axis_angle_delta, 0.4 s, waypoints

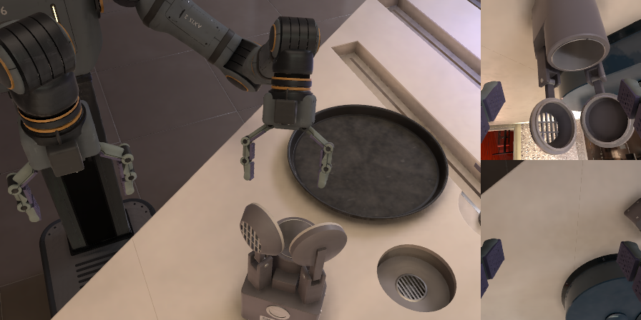R 610 25 324, 0 0 -100, 0 100 0, 106. L 592 328 213, 52 -27 -81, 58 81 10, 106. Camera 1083 54 848, -64 26 -72, 37 93 0

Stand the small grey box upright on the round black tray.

right position: -0.1 0.0 0.0; rotation: 1.00 -0.05 -0.01 0.1
left position: 0.8 -1.4 -2.0; rotation: -0.66 0.40 0.64 8.1
